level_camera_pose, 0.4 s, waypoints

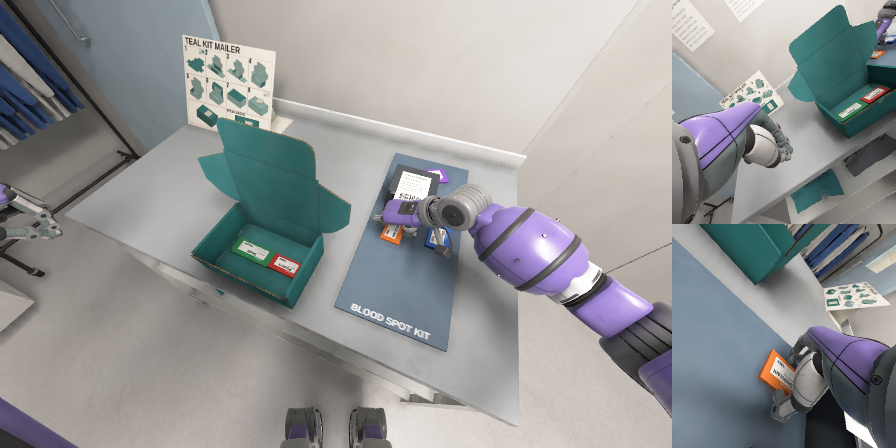R 152 529 357, 12 97 23, -89 0 45, 29, tips 15 17 112, 15 78 114, 6 45 63, -10 43 55. L -467 328 217, 8 98 16, -44 17 -88, 0, tips 14 -46 123, 21 -51 124, 5 -47 123, -10 -43 56. Base. Head 0 54. Camera 1362, 0 81 58, 100 0 0
R538632339512597523411500545029t500500500i500500500m500500500r500500500 L383582304508598516456517412000t500500500i500500500m500500500r500500500 B500500500 E500500

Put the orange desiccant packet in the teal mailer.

R537626337512597523411500546013t501506498i501495498m500499500r500499501 L383582304508599515455517412000t507464477i498516491m499515490r500501501 E501500
